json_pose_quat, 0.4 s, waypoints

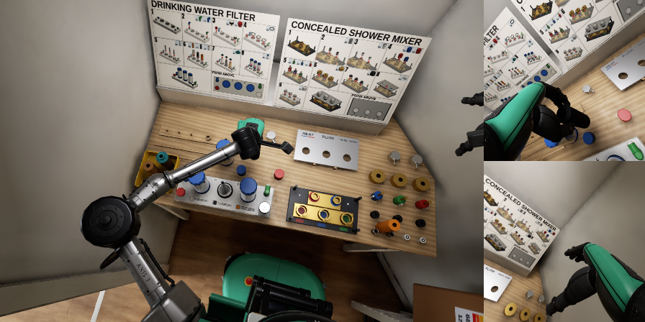R 585 -208 465, 21 0 -98, 98 0 21, 96, tips 15 -12 123, 21 106 124, 4 106 125, -13 107 122, -28 104 102. L 536 243 209, -8 -1 -100, -99 -7 8, 30, tips 15 -24 124, 24 -68 125, 7 -69 125, -9 -41 58, -21 -41 52. Base. Camera 204 191 1023, 30 9 -95, 25 -97 -1
{"right": {"position": [0.585, -0.208, 0.465], "rotation": [0.074, 0.703, 0.703, 0.072], "gripper": 0.096, "thumb": [0.015, -0.012, 0.123], "index": [0.021, 0.106, 0.124], "middle": [0.004, 0.106, 0.125], "ring": [-0.013, 0.107, 0.122], "little": [-0.028, 0.104, 0.102]}, "left": {"position": [0.536, 0.243, 0.209], "rotation": [0.032, 0.731, -0.681, -0.027], "gripper": 0.030, "thumb": [0.015, -0.024, 0.124], "index": [0.024, -0.068, 0.125], "middle": [0.007, -0.069, 0.125], "ring": [-0.009, -0.041, 0.058], "little": [-0.021, -0.041, 0.052]}, "base": [0.000, 0.000, 0.000]}

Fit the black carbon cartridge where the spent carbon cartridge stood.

{"right": {"position": [0.585, -0.208, 0.466]}, "left": {"position": [0.473, 0.293, 0.250], "rotation": [0.100, 0.724, -0.676, -0.092], "gripper": 0.015, "thumb": [0.017, -0.039, 0.120], "index": [0.023, -0.062, 0.123], "middle": [0.007, -0.062, 0.123], "ring": [-0.010, -0.042, 0.057], "little": [-0.021, -0.042, 0.051]}, "base": [0.000, 0.000, -0.001]}
